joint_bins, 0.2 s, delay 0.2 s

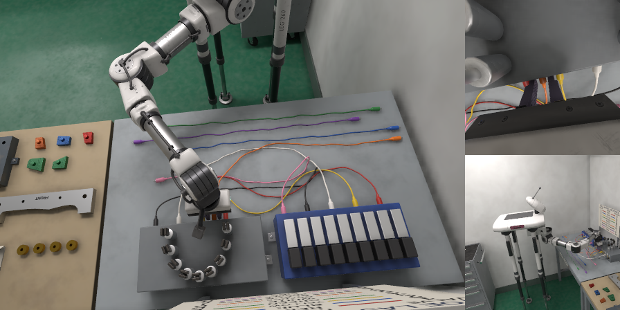R joints 48 86 -87 93 81 -86 34, 816 -10 57, 14 2 -99, 18 -98 0, 22. Torso joints 608. Base. Camera 945 106 824, -38 -10 -92, -10 99 -6

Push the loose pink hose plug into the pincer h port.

141 132 131 141 128 123 160 50 129 128 128 128
